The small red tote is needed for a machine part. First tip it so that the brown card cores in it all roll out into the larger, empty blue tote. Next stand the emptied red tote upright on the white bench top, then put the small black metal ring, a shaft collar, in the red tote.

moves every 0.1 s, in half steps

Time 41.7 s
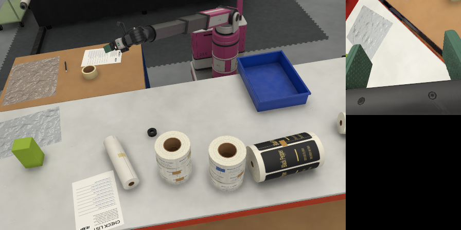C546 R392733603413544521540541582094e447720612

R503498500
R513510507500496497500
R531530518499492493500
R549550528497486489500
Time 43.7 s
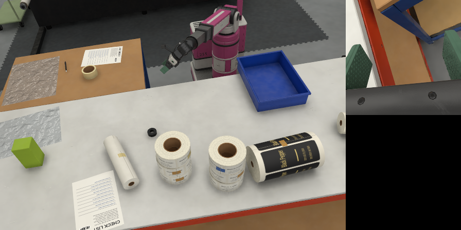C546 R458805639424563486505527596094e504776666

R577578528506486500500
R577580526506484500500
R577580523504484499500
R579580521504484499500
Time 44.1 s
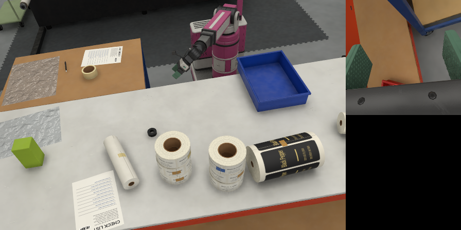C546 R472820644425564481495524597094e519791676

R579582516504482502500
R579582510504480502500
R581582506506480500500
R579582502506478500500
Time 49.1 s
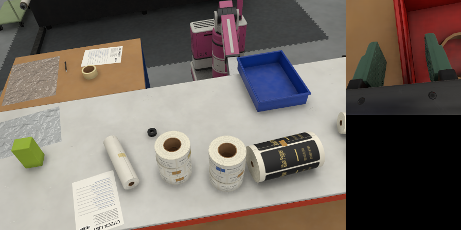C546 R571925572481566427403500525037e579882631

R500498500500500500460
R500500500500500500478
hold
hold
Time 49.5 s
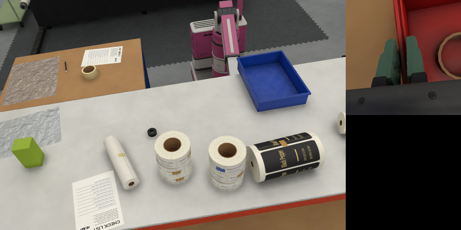C546 R571925572481566427403500525012e579882631

hold
hold
R500490500
R500474500
R500460500
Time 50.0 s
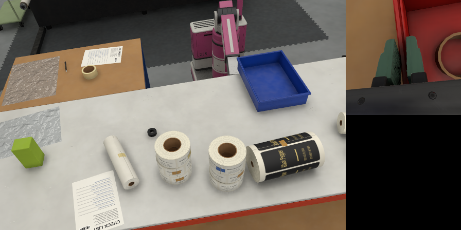C546 R571922572482566427403502525012e579880631

R500450500
R500456500501498504500
hold
R499492501501500504500
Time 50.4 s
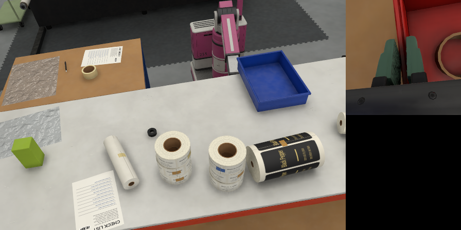C546 R571915572482566427403501524012e579873631

hold
R500498500
hold
hold
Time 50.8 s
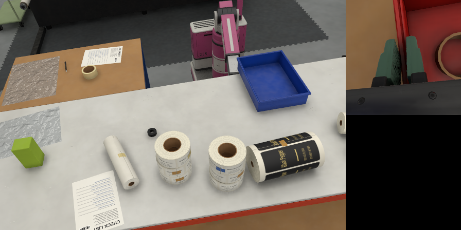C546 R571915572482566427403500524012e579873631

R487482524500508503500
R475468549500516503500
R464460576501522504500
R457460588501524504500
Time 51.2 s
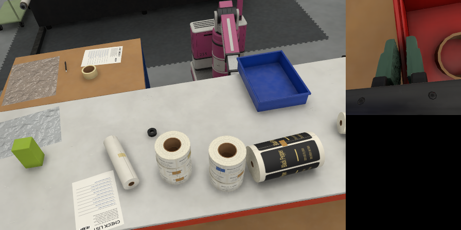C546 R566909584472566430407500536012e578869639

R451460597500526503500
R450460598500528503500
R447462598501528501500
R446462599501526501500
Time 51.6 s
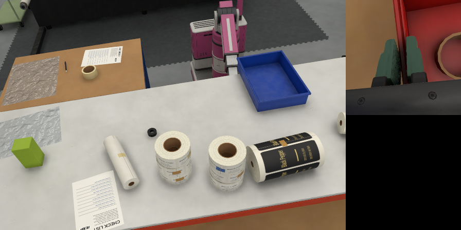C546 R554902605459566437416501554012e575861657

R444460598500526503500
R443458594501526504500
R440454591503526503500
R439448586503524503500
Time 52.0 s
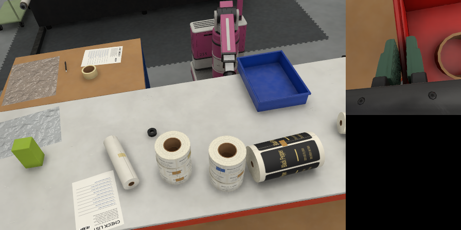C546 R542893625448566446428500570012e569853673

R439440581501524501500
R436432575501524501500
R438424565503522503500
R438418557501520504500
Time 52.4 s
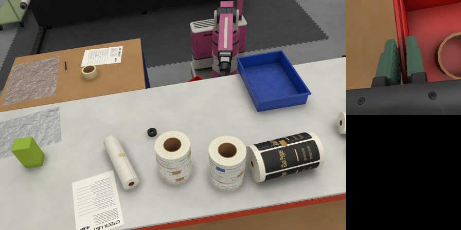C546 R530880638441566454439500579012e561841684

R442410547500520503500
R447402537501518501500
R454396527503516503500
R461392520501514504500
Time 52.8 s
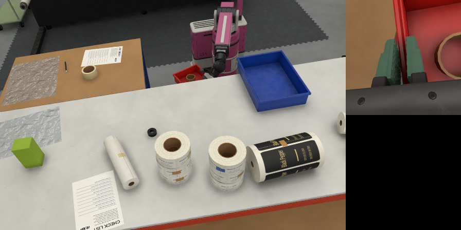C546 R517857647434566464452500588012e555824689

R471388514500510503500
R480386508500508503500
R493386504
R504386502
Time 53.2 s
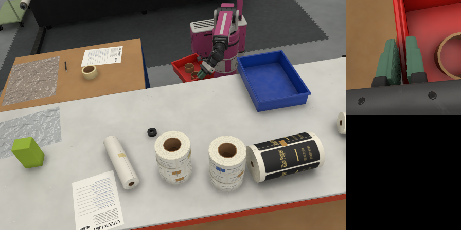C546 R514833649432566467457500590012e552805690

R518386499501496501500
R531388495501492501500
R543394490501488501500
R550398485500484503500
